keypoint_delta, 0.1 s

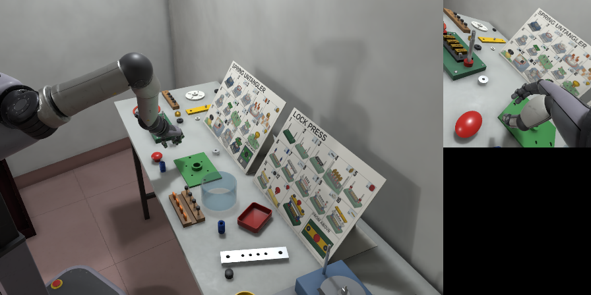R -203 800 1196, -15 96 22, 82 -1 57, 31, tips 12 18 104, 20 61 106, 6 61 105, -8 34 55. Base. Camera 887, -1 57 82, 100 2 0

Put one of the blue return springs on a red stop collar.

R477506453495499491499500501t500500500i500501500r500500499 B500500500
